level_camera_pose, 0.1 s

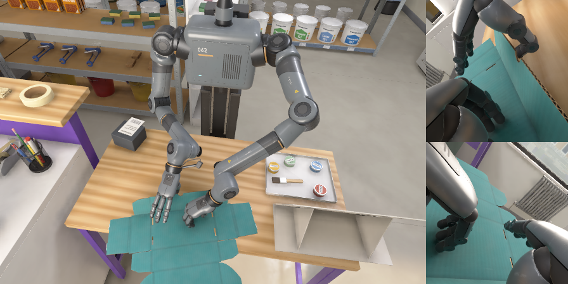R -130 903 509, -2 100 -6, -36 -6 -93, 96, tips 16 16 108, 32 135 105, 6 142 111, -21 136 106. L -31 933 467, 0 100 0, 96 0 28, 31, tips 17 -23 124, 26 -71 125, 6 -70 124, -15 -70 121. Base. Camera 1752, 3 73 68, 100 -3 0
R468726377498600494464494407096t500500500i500500500m500500500r500500500 L492733367500600500596500528031t500500500i500500500m500500500r500500500 B500500500

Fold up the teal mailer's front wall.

R468728379496599489469489406096t502503500i501501498 L492734367500600500596500528029t502498500i500501500
